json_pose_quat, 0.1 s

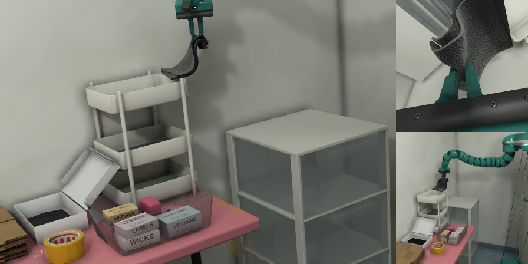R 696 -521 460, 7 -27 -96, 97 23 1, 13. Camera 214 1314 679, 26 -93 -26, -97 -24 -10
{"arm": {"position": [0.696, -0.521, 0.460], "rotation": [0.112, 0.615, 0.776, -0.085], "gripper": 0.013}}

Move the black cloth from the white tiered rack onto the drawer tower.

{"arm": {"position": [0.664, -0.552, 0.442], "rotation": [0.101, 0.676, 0.723, -0.098], "gripper": 0.007}}
